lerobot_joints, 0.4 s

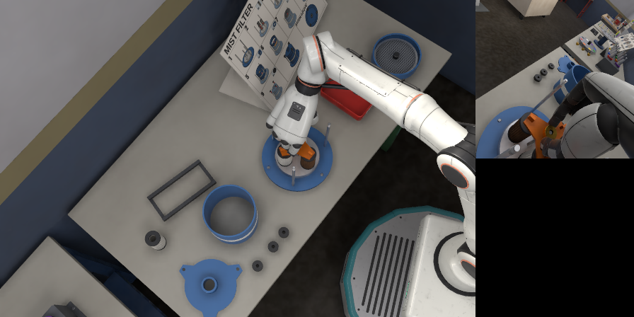R joints 31 25 84 4 102 -149, 575 -171 993, 2 0 -100, 21 98 1, 9, tips 23 44 176, 23 86 178, 10 64 89, -14 61 79, -31 59 72. Torso joints 461. Camera 474 298 2308, 18 -27 -95, -95 -29 -9
{"j1.pos": 31.4, "j2.pos": 25.4, "j3.pos": 84.1, "j4.pos": 3.7, "j5.pos": 102.3, "j6.pos": -149.5, "grip.pos": 7, "thumb_x.pos": 22.8, "thumb_y.pos": 44.5, "thumb_z.pos": 176.2, "index_x.pos": 22.8, "index_y.pos": 86.3, "index_z.pos": 177.5, "middle_x.pos": 9.7, "middle_y.pos": 64.1, "middle_z.pos": 89.0, "ring_x.pos": -14.2, "ring_y.pos": 60.9, "ring_z.pos": 79.4, "little_x.pos": -31.1, "little_y.pos": 59.5, "little_z.pos": 71.9, "t1.pos": 460.8}

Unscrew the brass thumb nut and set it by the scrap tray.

{"j1.pos": 31.5, "j2.pos": 25.4, "j3.pos": 83.9, "j4.pos": 3.6, "j5.pos": 102.5, "j6.pos": -149.6, "grip.pos": 0, "thumb_x.pos": 21.6, "thumb_y.pos": 52.5, "thumb_z.pos": 174.2, "index_x.pos": 23.9, "index_y.pos": 77.3, "index_z.pos": 175.0, "middle_x.pos": 9.7, "middle_y.pos": 64.1, "middle_z.pos": 89.0, "ring_x.pos": -14.4, "ring_y.pos": 61.3, "ring_z.pos": 79.0, "little_x.pos": -30.6, "little_y.pos": 59.4, "little_z.pos": 71.9, "t1.pos": 460.7}
